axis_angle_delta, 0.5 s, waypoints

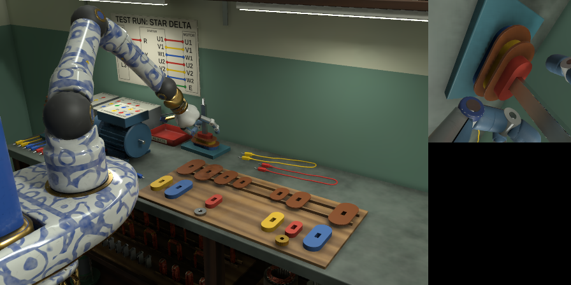R 660 98 74, 58 -8 -81, 80 -11 59, 85, tips 0 27 99, 54 30 147, -54 31 147. Base. Camera -528 -857 693, 73 55 -39, 59 -81 -3

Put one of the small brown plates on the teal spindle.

position: -10.6 -5.3 -0.8; rotation: 0.02 0.06 -1.00 19.9; gripper: 8.5; thumb: 0.0 0.0 0.2; index: 0.0 0.0 0.0; middle: 0.0 -0.1 0.0
base: 0.0 0.0 0.0
